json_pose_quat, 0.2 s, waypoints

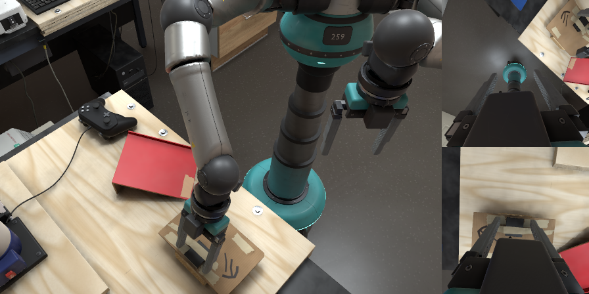R 534 -337 64, 23 -23 -95, -70 -71 0, 66. L 424 -52 270, 0 0 -100, 0 -100 0, 80. Camera 808 -286 782, -60 1 -80, 2 100 0
{"right": {"position": [0.534, -0.337, 0.064], "rotation": [0.062, 0.913, -0.374, 0.152], "gripper": 0.066}, "left": {"position": [0.424, -0.052, 0.270], "rotation": [0.000, -1.000, -0.001, 0.000], "gripper": 0.080}}

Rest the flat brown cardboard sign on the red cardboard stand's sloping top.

{"right": {"position": [0.535, -0.337, 0.058], "rotation": [0.063, 0.912, -0.374, 0.152]}, "left": {"position": [0.424, -0.051, 0.270]}}
